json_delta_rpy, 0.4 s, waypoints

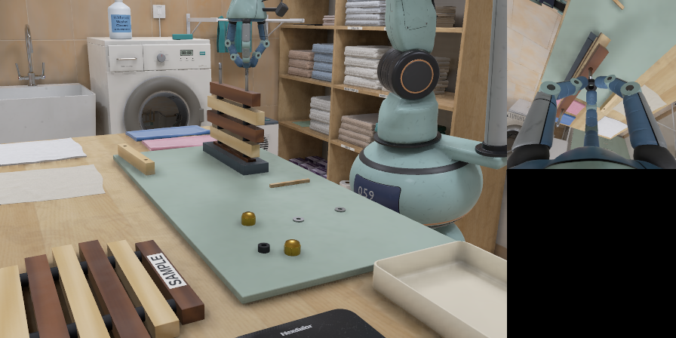R 328 -186 273, 0 0 -100, 99 -13 0, 14, tips 0 -15 146, 13 7 146, -13 8 146. Base. Camera 1039 795 363, -58 -77 -28, -80 60 1

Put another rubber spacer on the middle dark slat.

{"arm": {"position": {"x": 0.1, "y": 0.1, "z": -9.1}, "rotation": {"roll": 0.1, "pitch": 0.5, "yaw": 0.0}, "grip": 0.00, "thumb": {"thumb_x": 0.0, "thumb_y": 5.4, "thumb_z": -2.5}, "index": {"index_x": -8.0, "index_y": -4.4, "index_z": -4.2}, "middle": {"middle_x": 8.0, "middle_y": -4.7, "middle_z": -4.2}}}
